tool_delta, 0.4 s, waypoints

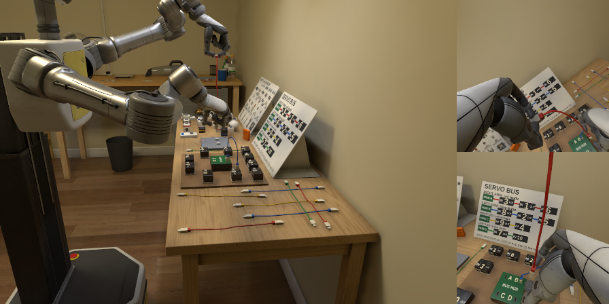R -42 321 1153, -6 90 43, 100 4 6, 16, tips 16 28 122, 18 73 123, 7 47 80, -11 43 71. L -44 80 1221, 0 100 1, -99 0 -12, 0, tips 18 -39 122, 19 -63 123, 7 -48 68, -11 -46 60. Base. Camera 1285, 0 35 94, 100 -1 0

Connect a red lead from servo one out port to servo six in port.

R500500500500500500498t501502500i500498500m500500500r500500500 L500500500500500500501t500480490i504519490m500500500r500500500 B500500500
